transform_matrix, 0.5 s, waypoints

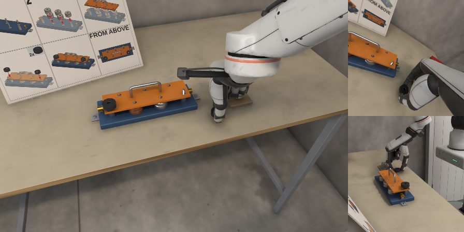R 554 72 24, -2 -1 -100, 91 -41 -1, 16, tips 21 41 177, 21 92 178, 10 64 89, -14 61 79, -31 59 72. Camera 139 359 507, 65 -25 -72, -36 -93 0
matrix: 0.411 0.911 -0.016 0.554 0.911 -0.412 -0.011 0.072 -0.017 -0.010 -1.000 0.024; gripper: 0.016; thumb: 0.021 0.041 0.177; index: 0.021 0.092 0.178; middle: 0.010 0.064 0.089; ring: -0.014 0.061 0.079; little: -0.031 0.059 0.072

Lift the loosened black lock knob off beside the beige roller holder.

matrix: 0.411 0.911 -0.016 0.554 0.911 -0.411 -0.011 0.072 -0.016 -0.010 -1.000 0.022; gripper: 0.001; thumb: 0.022 0.050 0.174; index: 0.023 0.082 0.176; little: -0.030 0.059 0.073
